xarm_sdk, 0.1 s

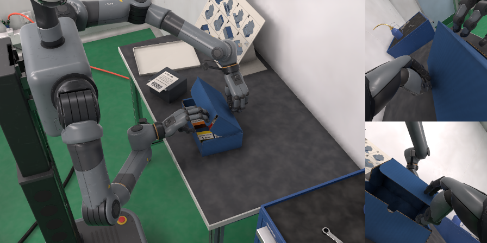R 463 -65 127, 83 0 -56, 56 0 83, 66, tips 17 8 124, 27 87 124, 6 94 125, -16 86 121. L 624 -19 105, -5 -1 -100, -17 98 -1, 6, tips 17 -36 124, 24 -58 125, 6 -58 125, -13 -40 67. Base. Camera 51 -1138 1271, 22 67 -70, 94 -33 -2
right.set_servo_cartesian([463.0, -65.4, 127.2, 124.2, -0.1, 89.6])
right.set_gripper_position(585)
right.move_thumb(17.0, 7.5, 123.7)
right.move_index(27.2, 86.6, 124.3)
right.move_middle(5.6, 93.6, 124.6)
right.move_ring(-16.1, 85.8, 120.7)
left.set_servo_cartesian([624.0, -18.5, 104.9, -179.6, -2.8, -170.1])
left.set_gripper_position(50)
left.move_thumb(16.9, -35.5, 123.9)
left.move_index(24.4, -57.6, 125.0)
left.move_middle(5.6, -57.8, 124.7)
left.move_ring(-13.1, -40.2, 66.8)
base.move(0.0, 0.0, 0.0)

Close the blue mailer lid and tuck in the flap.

right.set_servo_cartesian([459.0, -65.8, 114.0, 124.9, -0.1, 89.9])
right.set_gripper_position(555)
right.move_thumb(17.1, 7.6, 123.7)
right.move_index(27.3, 86.3, 124.3)
right.move_middle(5.6, 86.6, 125.6)
right.move_ring(-16.3, 85.9, 120.7)
left.set_servo_cartesian([620.1, -19.0, 99.8, -179.9, -3.1, -170.2])
left.set_gripper_position(71)
left.move_thumb(17.0, -36.3, 123.7)
left.move_index(24.5, -62.7, 125.6)
left.move_middle(5.6, -58.2, 124.6)
base.move(0.0, 0.1, 0.0)
